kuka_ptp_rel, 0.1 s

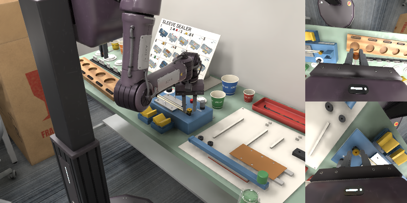R joints -21 6 -12 107 -9 -86 -22, 330 -157 83, 0 -1 -100, -70 72 -1, 29. L joints 55 86 -88 137 -68 -24 133, 249 295 220, 0 0 -100, 5 100 0, 17. Torso joints 947. Base. Camera -479 -870 779, 56 65 -52, 73 -68 -6

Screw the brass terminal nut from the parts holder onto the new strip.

R: PTP_REL {A1 -0.25, A2 -0.02, A3 0.07, A4 0.59, A5 -0.04, A6 -0.36, A7 -0.03}
L: GRIP(0.0)
